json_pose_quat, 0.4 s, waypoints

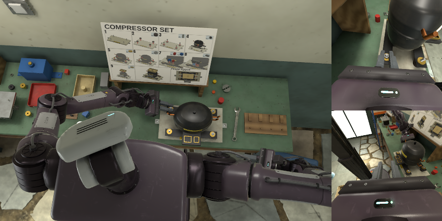R 175 -368 250, 19 90 -40, 98 -21 0, 24. L 439 -102 55, 1 -85 -53, -100 -2 1, 12. Base. Camera -10 -103 1339, 32 2 -95, 5 -100 0
{"right": {"position": [0.175, -0.368, 0.250], "rotation": [0.344, -0.650, -0.528, -0.425], "gripper": 0.024}, "left": {"position": [0.439, -0.102, 0.055], "rotation": [0.343, 0.625, -0.612, 0.343], "gripper": 0.012}, "base": [0.000, 0.000, 0.000]}

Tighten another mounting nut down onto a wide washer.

{"left": {"position": [0.438, -0.103, 0.055], "rotation": [0.340, 0.624, -0.613, 0.345], "gripper": 0.027}}
